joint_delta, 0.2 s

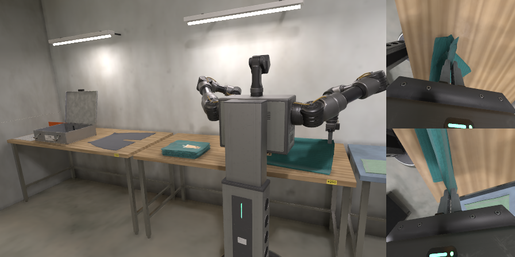R joints 119 45 -123 120 -70 13 -108, 451 -323 183, -4 0 -100, 100 -2 -4, 4. L joints 119 40 -122 117 -70 16 72, 468 294 196, -4 0 -100, 100 -2 -4, 5. Torso joints 732. Base. Camera -1199 -413 646, 82 53 -23, 54 -84 -6

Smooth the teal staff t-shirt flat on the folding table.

R477481480451521495470496 L474479483449518495471501 B500500500
